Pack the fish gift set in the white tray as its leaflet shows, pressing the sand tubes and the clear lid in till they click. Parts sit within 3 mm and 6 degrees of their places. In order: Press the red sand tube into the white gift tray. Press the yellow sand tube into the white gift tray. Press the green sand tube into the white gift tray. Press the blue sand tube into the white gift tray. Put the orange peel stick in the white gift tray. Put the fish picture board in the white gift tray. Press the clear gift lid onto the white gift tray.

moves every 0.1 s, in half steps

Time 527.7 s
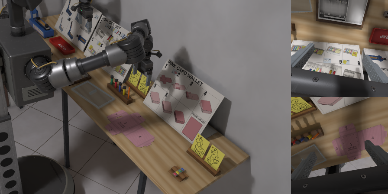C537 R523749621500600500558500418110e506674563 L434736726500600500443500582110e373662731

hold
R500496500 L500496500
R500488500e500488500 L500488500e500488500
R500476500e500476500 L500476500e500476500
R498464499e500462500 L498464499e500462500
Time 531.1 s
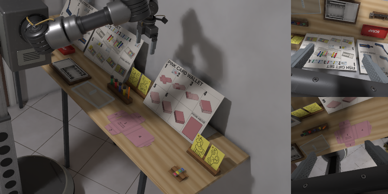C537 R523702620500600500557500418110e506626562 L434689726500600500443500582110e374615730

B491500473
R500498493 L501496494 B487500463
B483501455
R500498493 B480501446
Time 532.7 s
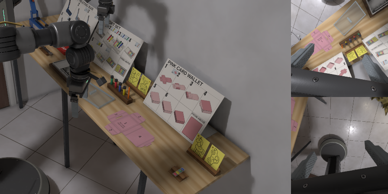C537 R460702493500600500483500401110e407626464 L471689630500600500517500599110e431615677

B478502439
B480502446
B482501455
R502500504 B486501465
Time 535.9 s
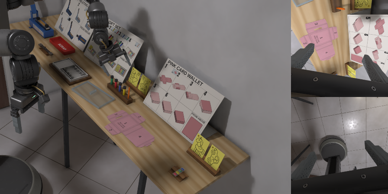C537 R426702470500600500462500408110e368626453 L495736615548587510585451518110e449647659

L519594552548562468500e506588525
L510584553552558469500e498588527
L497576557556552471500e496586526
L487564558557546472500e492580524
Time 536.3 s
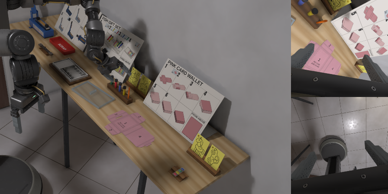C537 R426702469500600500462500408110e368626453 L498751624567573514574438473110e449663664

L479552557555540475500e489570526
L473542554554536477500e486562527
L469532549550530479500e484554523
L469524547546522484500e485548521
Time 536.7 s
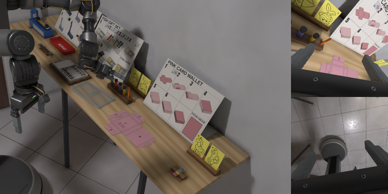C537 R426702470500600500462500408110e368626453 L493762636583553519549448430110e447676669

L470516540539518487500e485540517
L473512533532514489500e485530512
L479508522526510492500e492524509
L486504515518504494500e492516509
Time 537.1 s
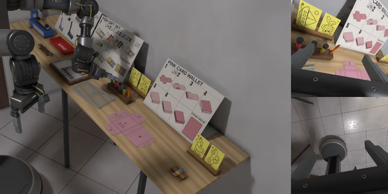C537 R426702470500600500462500408110e368626453 L488765642588542521538463415110e444682672

L493502507509502496500e497510505
Le499504502
hold
hold
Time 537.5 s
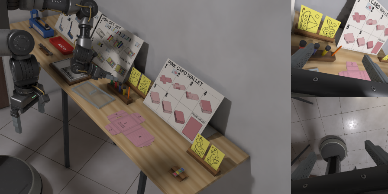C537 R426702470500600500462500408110e368626453 L487765643589539522536466413110e444684672

hold
hold
hold
Le502488504
hold
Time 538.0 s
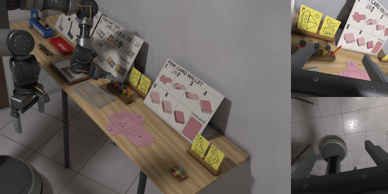C537 R426702470500600500462500408110e368626453 L487765643589539522536466413110e444683672

L500500500500500500460e502484504
L496506502502498501460
L494512510506494501460
L488522519511490502500
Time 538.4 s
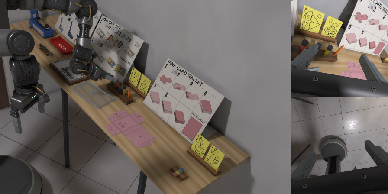C537 R426702469500600500462500408110e368626453 L486767645588539526539468414088e443684675

L487530525517486503460
L483542532521482504460
L479548538526478504460
L476550539526476507500
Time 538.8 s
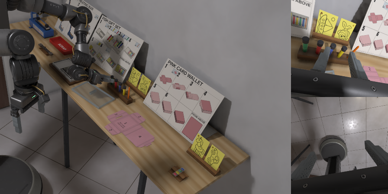C537 R426702470500600500462500408110e368626453 L483775651583537543551482416034e435699680

L476550539526476507500
L481546535524480508500
L487540529520484505500
L504538528516490501500
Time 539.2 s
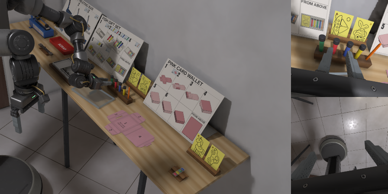C537 R426702470500600500462500408110e368626453 L480784658574533559563498422030e428712679

L518542532514492497500
L525536527509496494500
L522526521506498494500
L513512513
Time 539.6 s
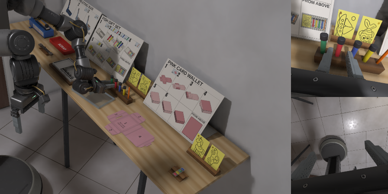C537 R426702470500600500462500408110e368626453 L484790663574526562565500424030e429715672

L506504506
hold
hold
hold
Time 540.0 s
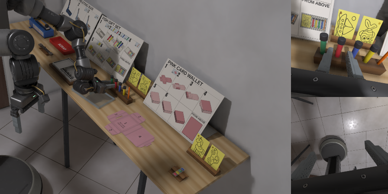C537 R426702470500600500462500408110e368626453 L485791663574526562565500424030e429715671

L506502506
L514504511
L522506518
L523508519
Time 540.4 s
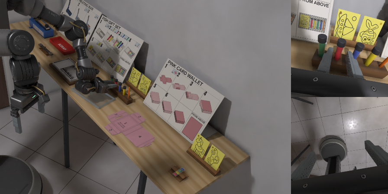C537 R426702470500600500462500408110e368626453 L488791666574526562565500424030e430714671

L519506519
L516504512
L507502507
hold
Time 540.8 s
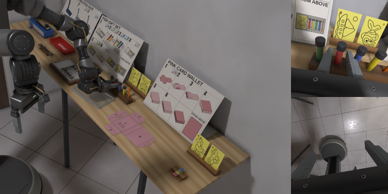C537 R426702470500600500462500408110e368626453 L490792668574526562564500424030e431713670

hold
L500500500500500500470
L500500500
hold
hold
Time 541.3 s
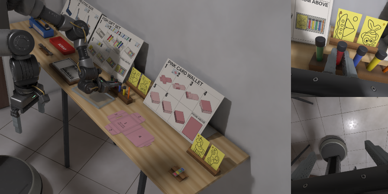C537 R426702470500600500462500408110e368626453 L490792668574526562565500424013e431713670

hold
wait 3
L498482499
L498466499
L495456497
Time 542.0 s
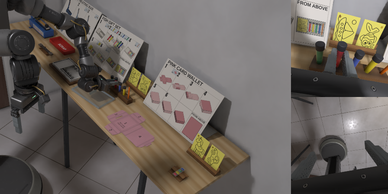C537 R426702470500600500462500408110e368626453 L490788668574526562564500424013e431712672

L487458490
L473470479
L460482473499502502500
L453492485496502507500
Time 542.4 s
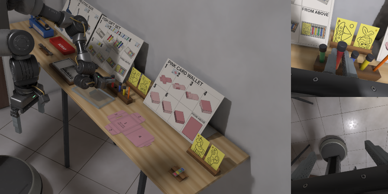C537 R426702469500600500462500408110e368626453 L484783664574527561564500423013e430711677

L450494502491504511500
L445496527486506519500
L441500546482510524500
L437500560479510530500
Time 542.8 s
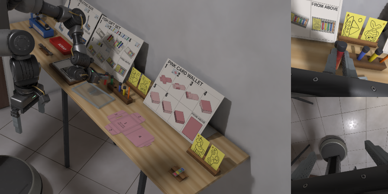C537 R426702470500600500462500408110e368626453 L474783670572543555560501420013e424706689

L433504562479510534500
L432504564478510536500
L429506564479510538500
L430506563479506538500
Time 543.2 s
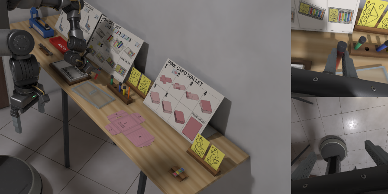C537 R426702470500600500462500408110e368626453 L462783680564563544555502416013e419691704

L428508559480504540500
L431506554482502541500
L431506551484500542500
L434508546485494540500
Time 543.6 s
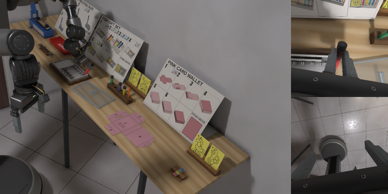C537 R426702470500600500462500408110e368626453 L447785692542585533552507415013e410679715

L434510542486490541500
L436510538486488541500
L436510538486486541500
L437510536487486539500
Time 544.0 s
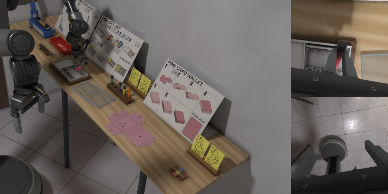C537 R426702470500600500462500408110e368626453 L434787700515595527556514418013e405674719

L436508535487486539500
L437508534487484539500
L438510532488484538500
L443510531488484535500
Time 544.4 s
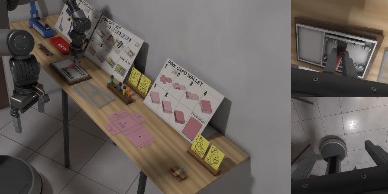C537 R426702470500600500462500408110e368626453 L424788706491598520559521422013e404672720

L449512529489484533500
L461514525491488525500
L470520519494492517500
L482526510496494510500
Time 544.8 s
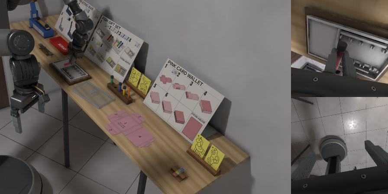C537 R426702470500600500462500408110e368626453 L415792711472595512561527426013e405674719

L492528502
L497518501
hold
L500500500
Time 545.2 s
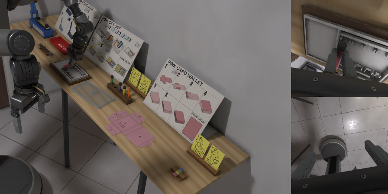C537 R426702470500600500462500408110e368626453 L414795711470595511562528427013e406677718

hold
hold
L501506498
L501514498
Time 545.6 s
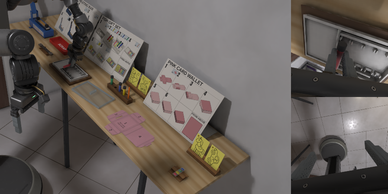C537 R426702470500600500462500408110e368626453 L414796711471595511562528427013e406677718

L501518498
L500518500e512508491
L500516500498502499500
L500512500
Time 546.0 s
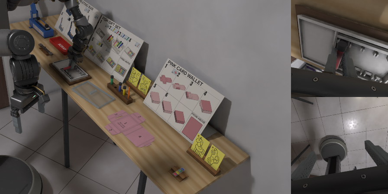C537 R426702470500600500462500408110e368626453 L414799711471595511561527426013e409679716

L500508500
L500506500500498500514
L500502500500498500505
hold
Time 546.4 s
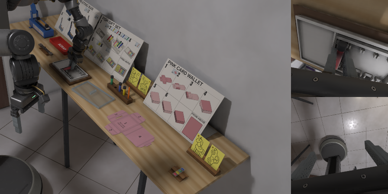C537 R426702470500600500462500408110e368626453 L414800711471595510562527426018e409680716

hold
hold
L498494499497502493500
L498490496492502486500
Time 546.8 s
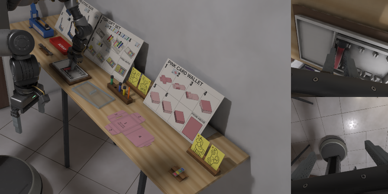C537 R426702470500600500462500408110e368626453 L414800711473596509562525426018e408679716

L495488497491502480500
L495488497490500478500
L493490496490500478500
L495494497489502479500
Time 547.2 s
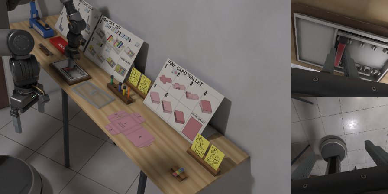C537 R426702470500600500462500408110e368626453 L413798710487599503564511424018e401673722

L496496495489502479500
L497496498491502480500
L498498496494500487500
hold
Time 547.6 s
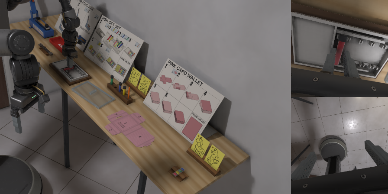C537 R426702470500600500462500408110e368626453 L413797710497600499564501423018e396669724

hold
L500500500500500500481
hold
hold
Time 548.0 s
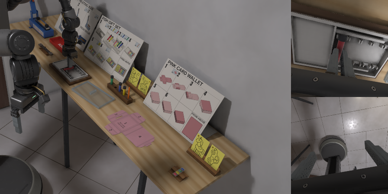C537 R426702470500600500462500408110e368626453 L413798709498600498564500423000e396669724

hold
hold
L500506500
L500512500
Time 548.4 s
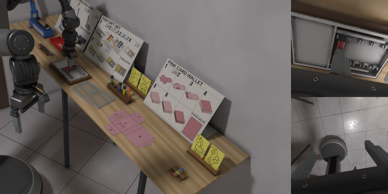C537 R426702470500600500462500408110e368626453 L413798709498600498564500423000e397669724

L500514500
L500512500
L500510500
L500512500
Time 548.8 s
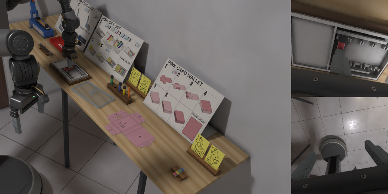C537 R425702469500600500462500408110e368626453 L413799709498600499564500423000e398671724

hold
L500510500
L500502500
L500494500
L500492500
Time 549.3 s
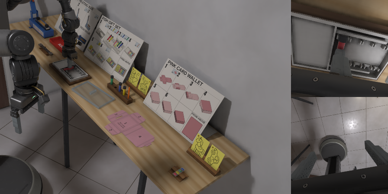C537 R426702469500600500462500408110e368627453 L413799709498600499564500423000e397670724

hold
hold
L498498499
hold
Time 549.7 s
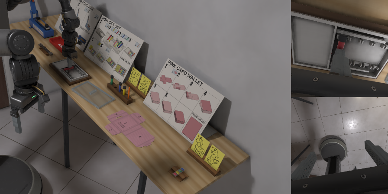C537 R426702469500600500462500408110e368626453 L413798709498600498564500423000e397670724

L500494500
L500480500
L505472496501500498530
L515472491504500493500
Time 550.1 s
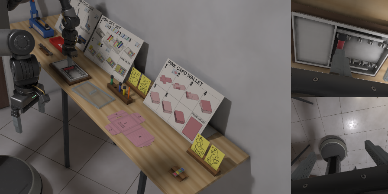C537 R426702470500600500462500408110e368626453 L413795709498600499564500423000e395667725

L530476481507502488500
L546480472513504482500
L563484464518506476500
L576486458521506470500
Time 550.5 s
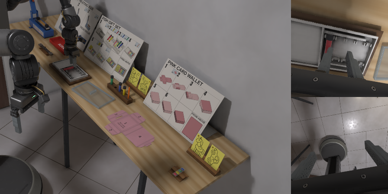C537 R426702470500600500462500408110e368626453 L421791705509599506562499422030e395667725

L583486453523506467500
L583486453523506467500
L584486451521506466500
L585486449522506464500
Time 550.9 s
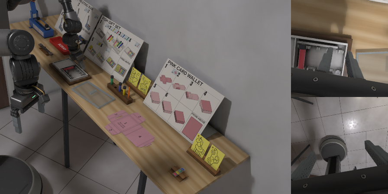C537 R426702470500600500462500408110e368626453 L437788695531593520558497419030e402673721

L587486448522504464500e555544461
L587488443524502465500
L588490437524500465500
L585496431524498465500
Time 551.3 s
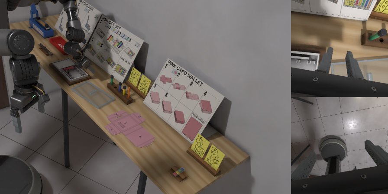C537 R426702470500600500462500408110e368626453 L454786684552579532556497417030e413683712

L588500427526496466500
L590504424524494468500
L587508420524492468500
L582512421525490471500
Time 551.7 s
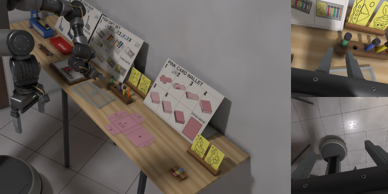C537 R426702470500600500462500408110e368626453 L472786669566560545558497419030e424701694

L578512419527490472500
L577510421526490474500
L573510428525492475500
L570512440521494478500
